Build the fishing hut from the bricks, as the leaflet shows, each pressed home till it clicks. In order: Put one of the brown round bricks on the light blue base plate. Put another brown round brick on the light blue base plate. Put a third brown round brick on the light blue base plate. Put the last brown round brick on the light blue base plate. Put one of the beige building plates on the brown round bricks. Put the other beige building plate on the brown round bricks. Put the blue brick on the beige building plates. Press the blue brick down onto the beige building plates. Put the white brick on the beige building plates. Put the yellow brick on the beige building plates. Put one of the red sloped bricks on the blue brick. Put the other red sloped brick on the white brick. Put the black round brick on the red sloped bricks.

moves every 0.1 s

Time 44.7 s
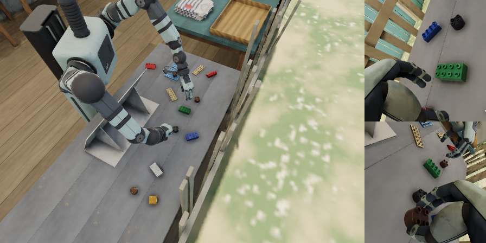C559 R484717367499600500545500589024t512520604i519557605m505557605r492537547e433613348 L508718433500600500451500587050t512492604i520429605m506430605r492467555e461616477

B504533556
B504527545
B503520535
B502512521
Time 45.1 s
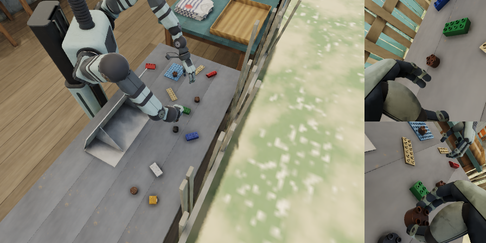C559 R495717391500600500534500594024t512520604i519557605m505557605r492537547e448613368 L511717459500600499441500581050t512492604i520429605m506430605r492467555e458616499

hold
hold
hold
hold
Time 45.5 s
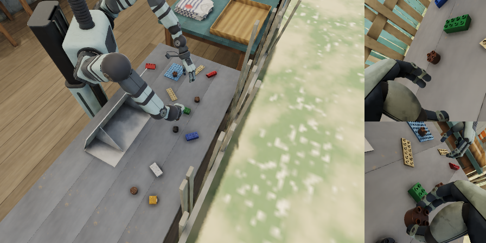C559 R496717391500600500533500594024t512520604i519557605m505557605r492537547e450613370 L511717459500600500440500580050t512492604i520429605m506430605r492467555e458616502

hold
hold
hold
hold
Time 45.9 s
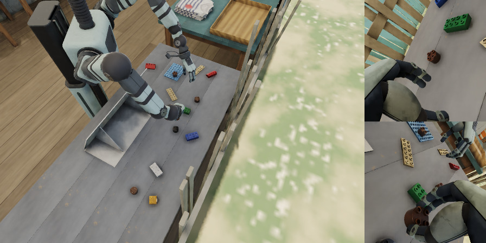C559 R496717391500600500533500594024t512520604i519557605m505557605r492537547e450613370 L511717460500600500440500580050t512492604i520429605m506430605r492467555e458616502

R503499519500503500500 L505495518500503500500
R507499539500507500500 L512491537500505500500
R508499556499509500500 L517490552500507500500
R508499563499510500500 L518490555500508500500
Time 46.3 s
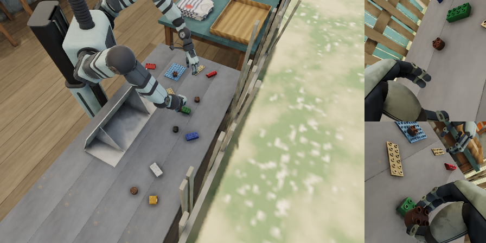C559 R499717408500600500542501591024t512520604i519557605m505557605r492537547e453611376 L517714475500600500447500585050t512492604i520429605m506430605r492467555e459616510

R506500564500511500500 L519490555500508500500
R505500563500512500500 L519489553500508500500
R504499562500511499500 L518489552500508500500
R503499563500511499500 L519488554500508500500
